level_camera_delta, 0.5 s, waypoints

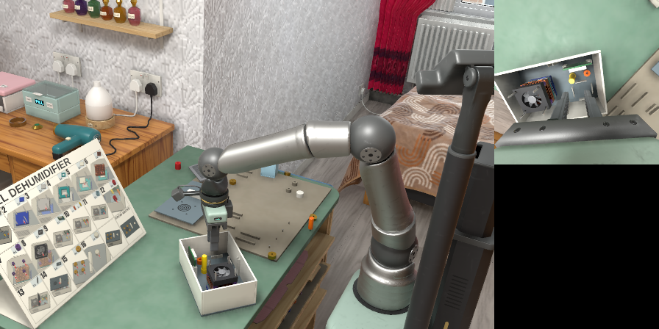R -47 826 1116, 0 100 0, -22 0 97, 29. Base. Camera 921, 2 47 88, 100 -5 0

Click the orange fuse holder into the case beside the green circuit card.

R641488601500571499501 B500500500
